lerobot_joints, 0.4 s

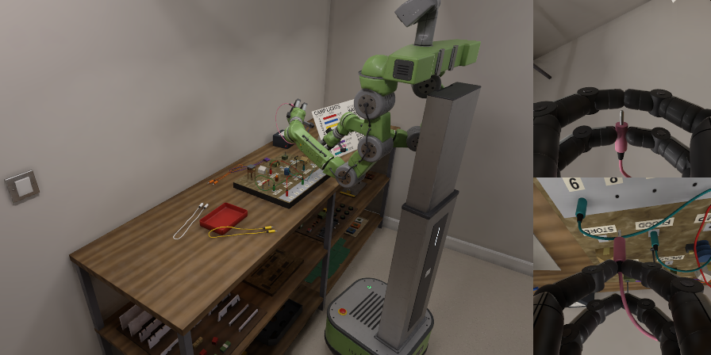R joints -32 -45 71 81 5 -87 -34, 489 -43 152, 64 0 -77, -2 100 -1, 2, tips 19 -11 146, 18 7 146, -18 4 146, -18 -7 146. L joints 4 -9 29 97 100 -63 -73, 590 31 376, 63 -76 17, 43 15 -89, 0, tips 19 7 130, 18 -4 130, -18 -12 129, -18 12 129. Torso joints 818. Base. Camera -590 1377 921, 64 -61 -47, -69 -72 0
{"right_j1.pos": -32.0, "right_j2.pos": -45.0, "right_j3.pos": 71.5, "right_j4.pos": 80.6, "right_j5.pos": 4.6, "right_j6.pos": -86.6, "right_j7.pos": -34.1, "right_grip.pos": 1, "right_thumb_x.pos": 18.6, "right_thumb_y.pos": -10.6, "right_thumb_z.pos": 146.1, "right_index_x.pos": 18.4, "right_index_y.pos": 7.0, "right_index_z.pos": 146.1, "right_middle_x.pos": -18.4, "right_middle_y.pos": 4.3, "right_middle_z.pos": 146.2, "right_ring_x.pos": -18.4, "right_ring_y.pos": -6.9, "right_ring_z.pos": 145.8, "left_j1.pos": 3.9, "left_j2.pos": -9.3, "left_j3.pos": 28.6, "left_j4.pos": 96.7, "left_j5.pos": 100.4, "left_j6.pos": -63.0, "left_j7.pos": -73.0, "left_grip.pos": 0, "left_thumb_x.pos": 18.6, "left_thumb_y.pos": 6.7, "left_thumb_z.pos": 129.8, "left_index_x.pos": 18.4, "left_index_y.pos": -4.4, "left_index_z.pos": 130.0, "left_middle_x.pos": -18.4, "left_middle_y.pos": -11.6, "left_middle_z.pos": 129.1, "left_ring_x.pos": -18.4, "left_ring_y.pos": 11.5, "left_ring_z.pos": 128.8, "t1.pos": 818.0, "forward.pos": 0.0, "left.pos": 0.0, "turn_left.pos": 0.0}

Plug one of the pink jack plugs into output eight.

{"right_j1.pos": -32.1, "right_j2.pos": -44.4, "right_j3.pos": 67.4, "right_j4.pos": 79.0, "right_j5.pos": 1.7, "right_j6.pos": -80.6, "right_j7.pos": -34.3, "right_grip.pos": 0, "right_thumb_x.pos": 18.6, "right_thumb_y.pos": -1.9, "right_thumb_z.pos": 142.5, "right_index_x.pos": 18.4, "right_index_y.pos": -5.8, "right_index_z.pos": 140.5, "right_middle_x.pos": -18.4, "right_middle_y.pos": -8.8, "right_middle_z.pos": 140.3, "right_ring_x.pos": -18.4, "right_ring_y.pos": 4.9, "right_ring_z.pos": 140.2, "left_j1.pos": 6.9, "left_j2.pos": -12.7, "left_j3.pos": 19.6, "left_j4.pos": 96.9, "left_j5.pos": 103.8, "left_j6.pos": -59.9, "left_j7.pos": -101.5, "left_grip.pos": 0, "left_thumb_x.pos": 18.6, "left_thumb_y.pos": -0.2, "left_thumb_z.pos": 125.7, "left_index_x.pos": 18.4, "left_index_y.pos": 7.3, "left_index_z.pos": 121.9, "left_middle_x.pos": -18.4, "left_middle_y.pos": -2.9, "left_middle_z.pos": 123.8, "left_ring_x.pos": -18.4, "left_ring_y.pos": 2.3, "left_ring_z.pos": 123.7, "t1.pos": 818.0, "forward.pos": 0.0, "left.pos": 0.0, "turn_left.pos": 0.0}
